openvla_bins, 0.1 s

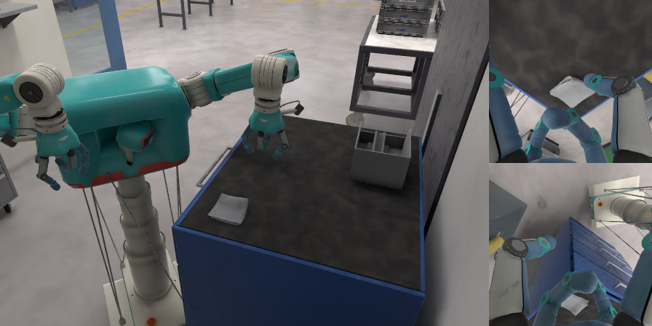R -384 32 833, 0 83 55, 51 -47 72, 52, tips 0 -31 123, 97 0 107, 0 34 123, 17 0 79. L 51 -26 963, -2 82 58, 92 23 -30, 52, tips 0 30 123, 100 0 105, 0 -36 123, 18 0 80. Camera 673, 0 -83 -55

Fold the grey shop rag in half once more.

128 128 128 128 128 128 106 128 128 128 128 128 128 128 128 128 128 128 128 128 127 128 128 129 127 106 128 128 128 128 128 128 128 128 128 128 128 128
